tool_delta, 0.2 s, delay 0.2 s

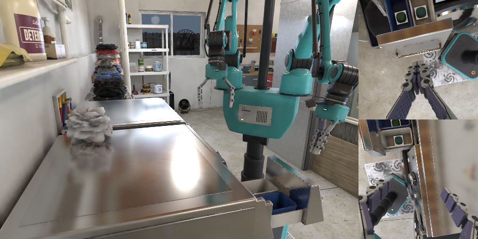R 143 218 924, -1 98 -22, -100 0 9, 103. L 465 330 752, -25 97 -7, -26 0 97, 0. Camera 1385, 0 28 96, 100 0 0

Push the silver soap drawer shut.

R458562469497496514507 L513501555
